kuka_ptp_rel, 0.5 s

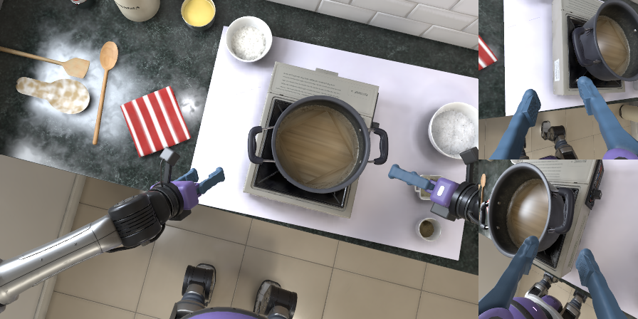R joints 114 49 -102 79 -54 68 -149, 601 -238 252, 26 56 -79, 2 -82 -57, 52. L joints -29 136 42 117 -65 40 -103, 498 173 253, 49 -36 -79, 20 -84 51, 52. Torso joints 247. Camera 469 90 1048, 10 3 -99, 24 -97 0

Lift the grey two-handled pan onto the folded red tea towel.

R: PTP_REL {A1 -12.17, A2 3.95, A3 6.05, A4 -3.25, A5 9.78, A6 -11.61, A7 -13.57}
L: PTP_REL {A1 -13.60, A2 1.50, A3 4.73, A4 4.28, A5 -53.43, A6 -9.11, A7 54.18}
